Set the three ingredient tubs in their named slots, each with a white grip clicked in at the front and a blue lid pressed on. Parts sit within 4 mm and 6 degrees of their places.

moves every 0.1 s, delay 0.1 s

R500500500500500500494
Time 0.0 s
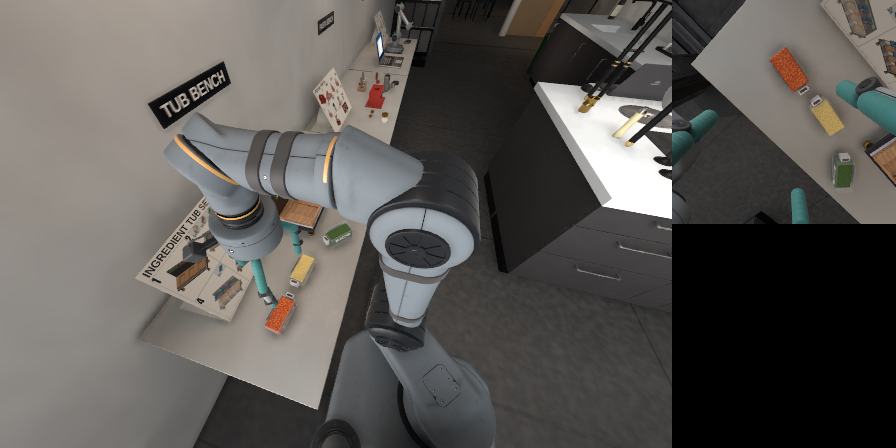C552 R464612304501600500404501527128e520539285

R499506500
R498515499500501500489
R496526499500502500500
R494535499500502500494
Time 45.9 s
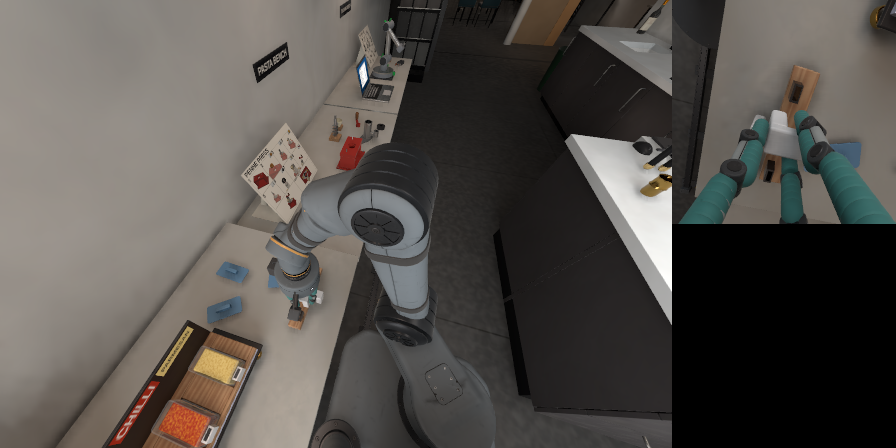C552 R475661304497600501428499431033e513542293

R478492454
R478492454
R477491454499500500500
R477491454499500499500
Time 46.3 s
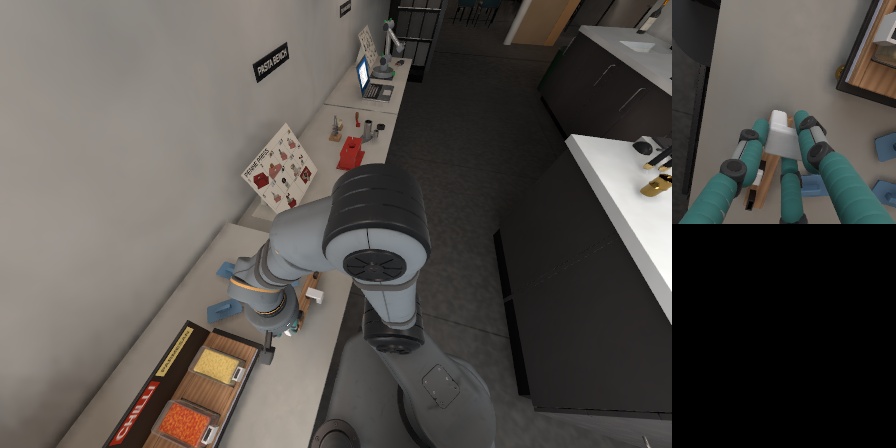C552 R465657284498600500428499431033e509541283

R478491454
R478492454
R478492454499500500500
R478492454
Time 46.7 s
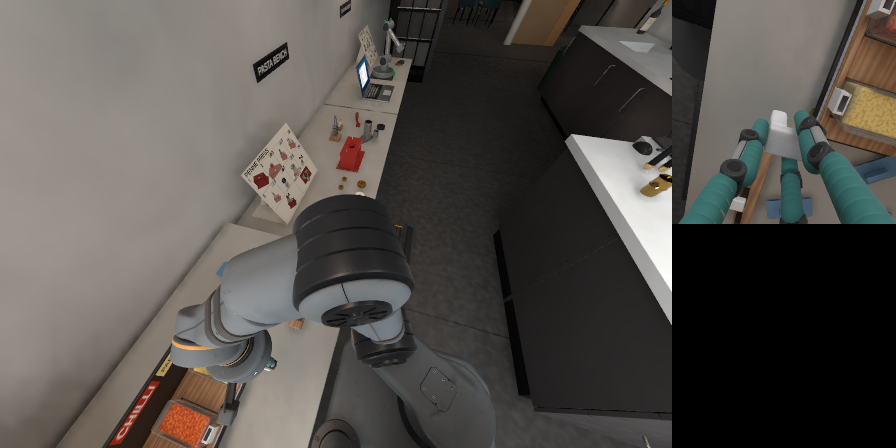C552 R456653264500600500428499431033e502541273

R478493454499500500500
R478496454499500499500
R478500455
R480505460
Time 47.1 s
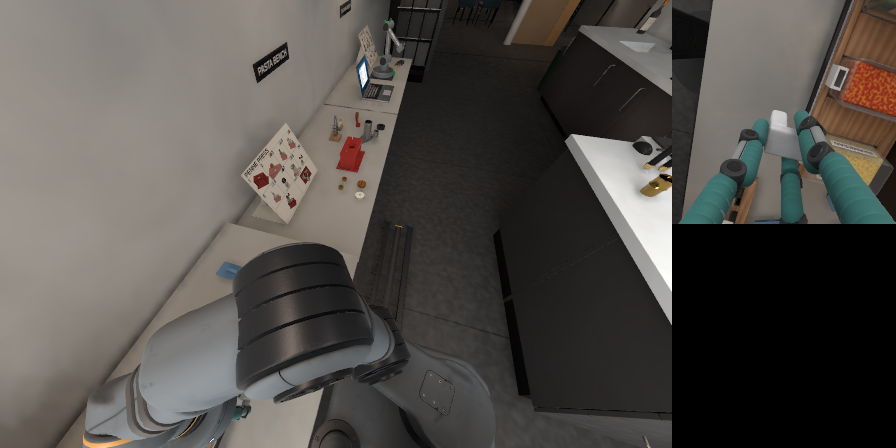C552 R446651244501600499428500431033e493542262

R484510468
R490513480
R495513490
R498508497
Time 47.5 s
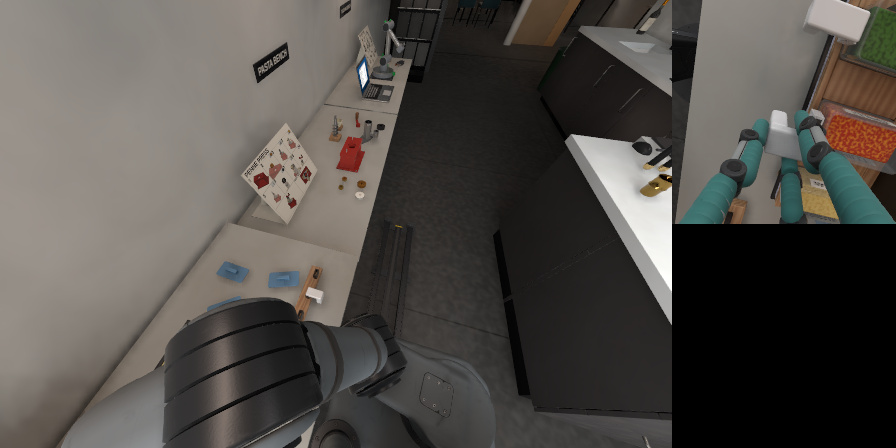C552 R441656232501600499428500431033e484546253

R500503500499499500500
hold
hold
R497502501
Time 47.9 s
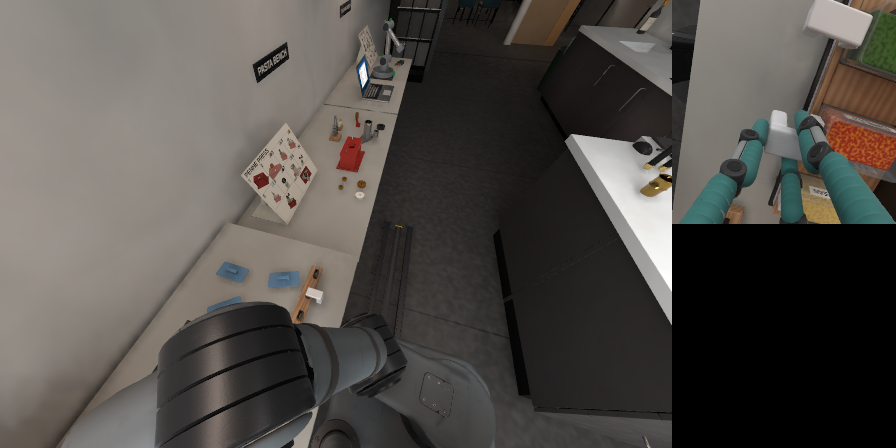C552 R440657231501600498428500430033e483547252

R494504501501500501500
R495504501
R498504500
R500505500
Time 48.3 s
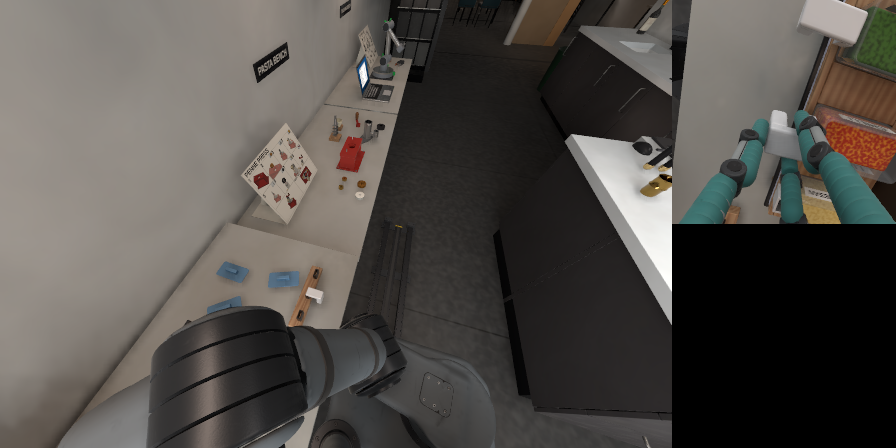C552 R439658232500600499428500430033e481548252

R501506500
R500508500
R500510500
R499510500
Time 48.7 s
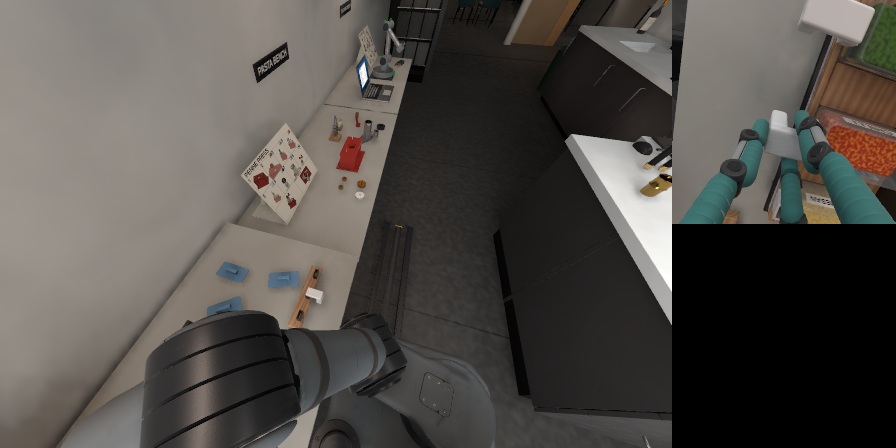C552 R439662232500600499428500430033e480549251

R499510500
R499509500
R499508500500500499500
R499507500
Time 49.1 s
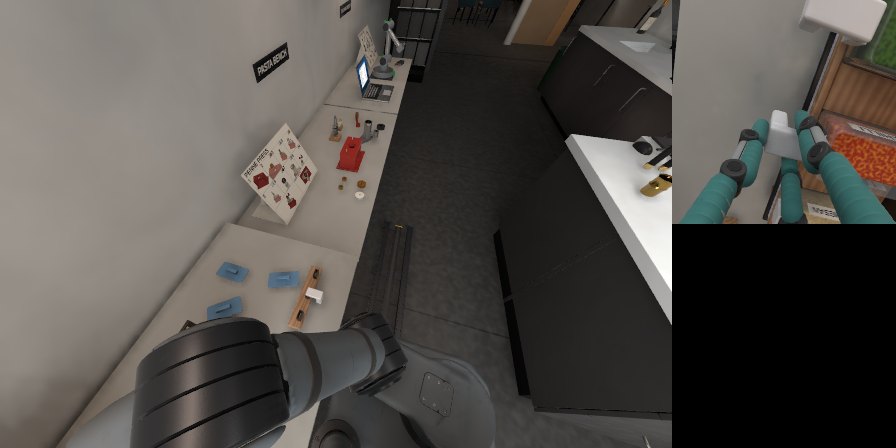C552 R438665232500600499428499431032e477550250

R499509500499500498500
R498509500
R498508500
R498504500
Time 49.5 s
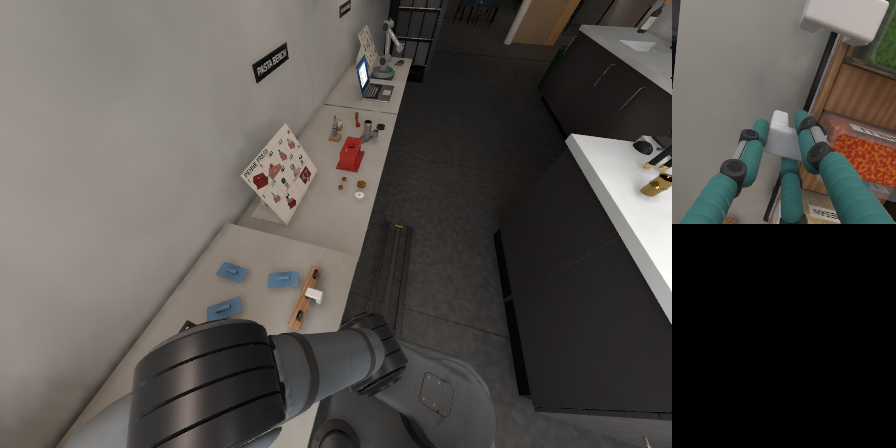C552 R438666231500600499428500431032e476551250

R499500500499500498500
R499497500
R499496500
hold
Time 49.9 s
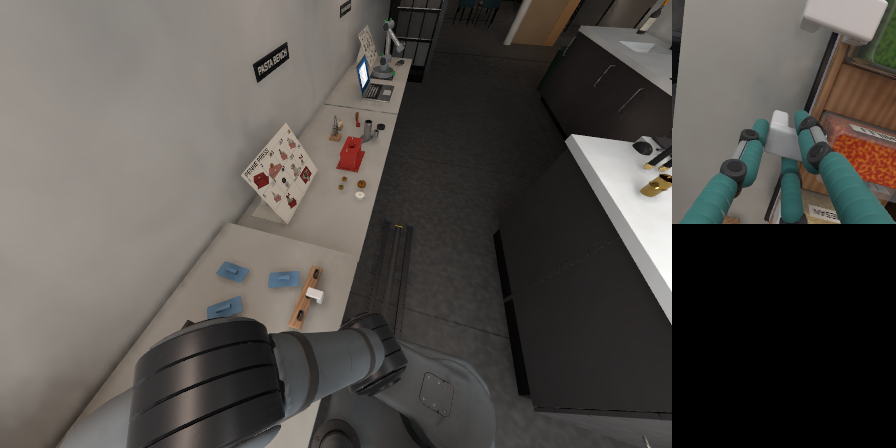C552 R439665232503600498428501431032e477551250

hold
hold
R499500500
R499502500500500501510
R499502500500500500507
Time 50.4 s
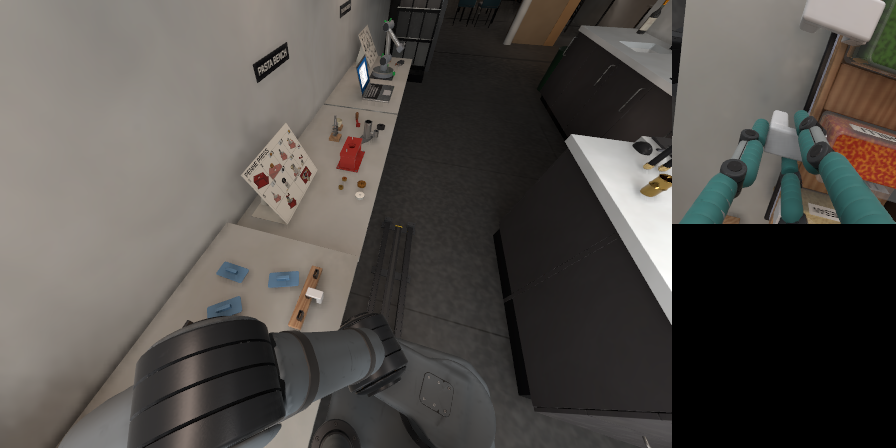C552 R439665232503600498428501431032e477551251

hold
R500500500
R501499500500500500508
R501494500
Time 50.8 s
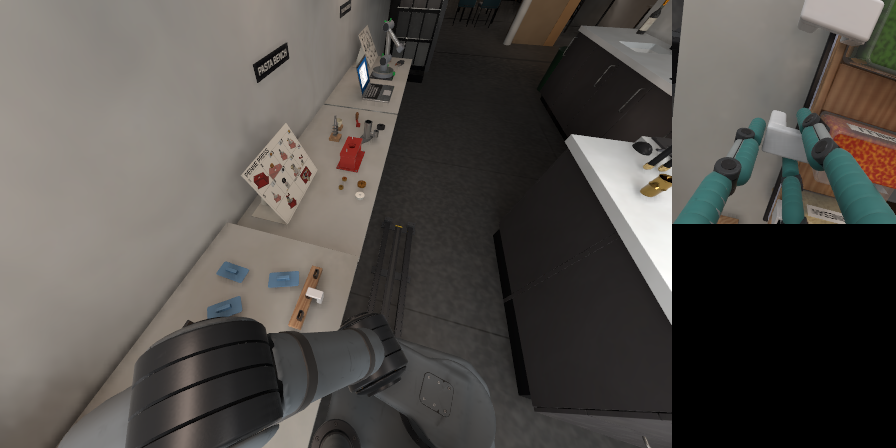C552 R439665232503600498428501431040e477551251

R501488500
R500481500
R501476502
R507477514501500501500
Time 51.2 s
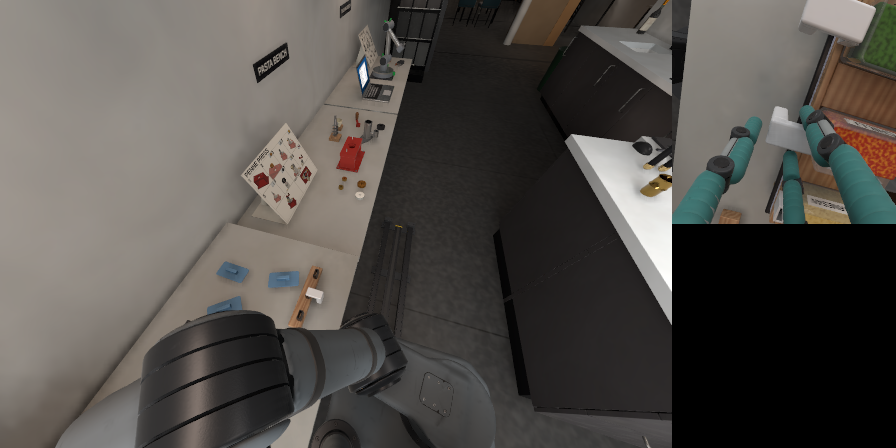C552 R439660232503600498428501431048e479549252

R515483528501500501503
R521492538
R524501544500500500505
R525506546
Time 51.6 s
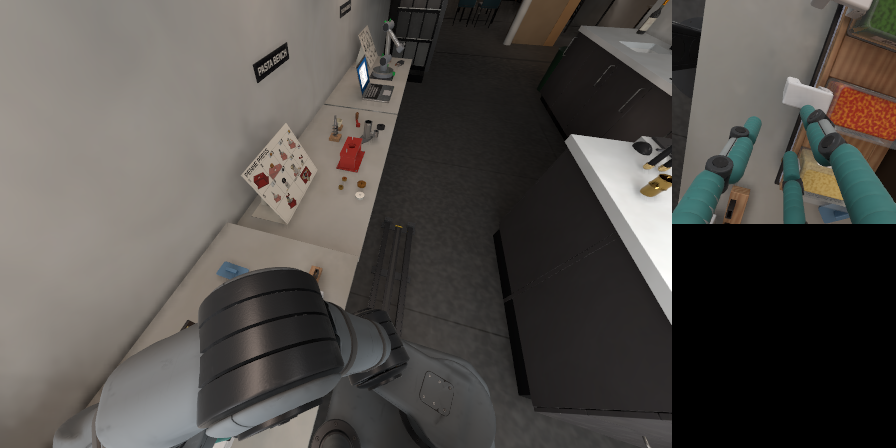C552 R444653242501600499428500431051e489544260

R525508545501500500500
R525510545501500501500
R525510545501500501504
R525510545
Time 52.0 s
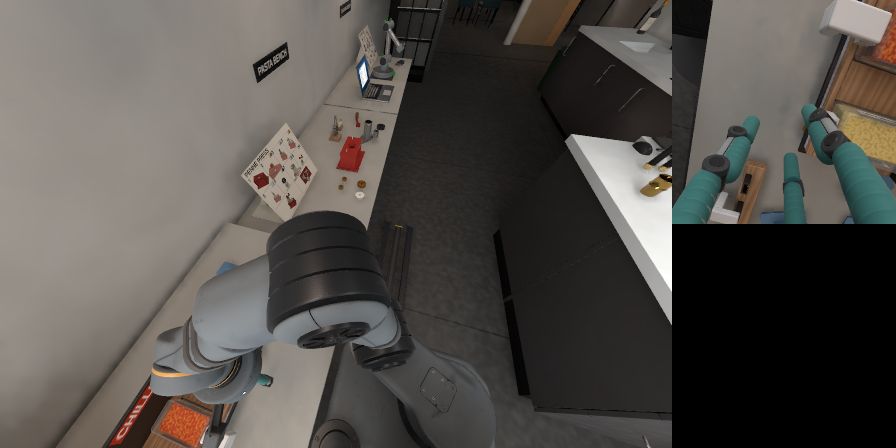C552 R455656262500600499428499431053e498542271

R524510545501500500500
R524511545
R524511545501500501500
R525511545e517503526
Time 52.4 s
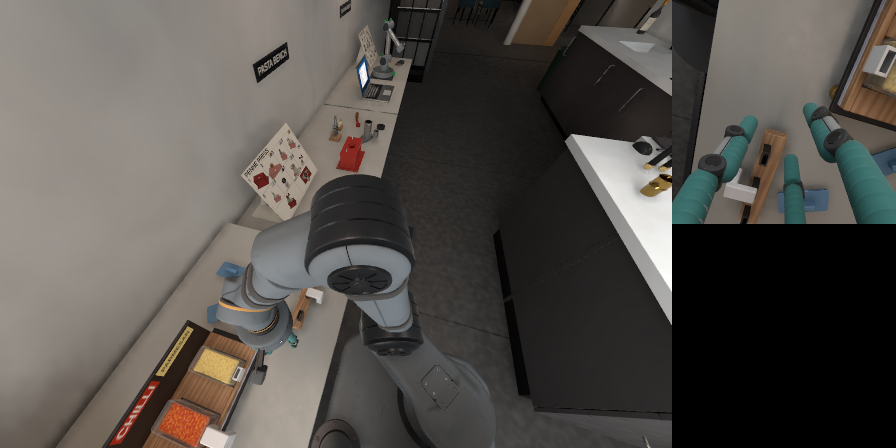C552 R465660282499600499428498431057e505541281

R525510545e518506528
R525511545501501501500e515506526
R524512544e512505525
R521512539
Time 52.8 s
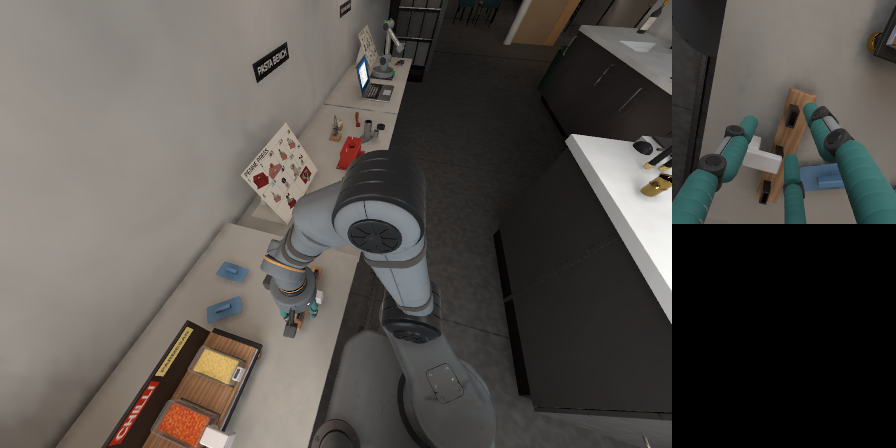C552 R476665301497600500428498431057e512543293

R518511533501500500500
R513510524
R508509515501500501500
R503505507
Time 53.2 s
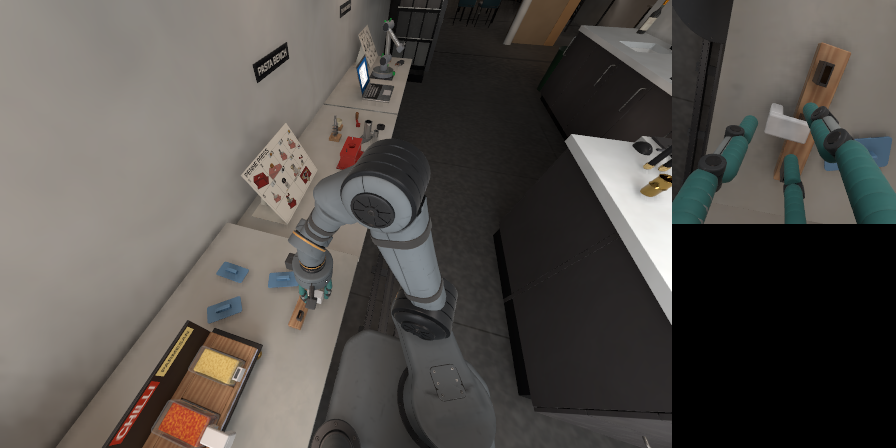C552 R484671316497600500428497431057e514546302

R501501502501500500500
R500500500
hold
R500501499500500500494
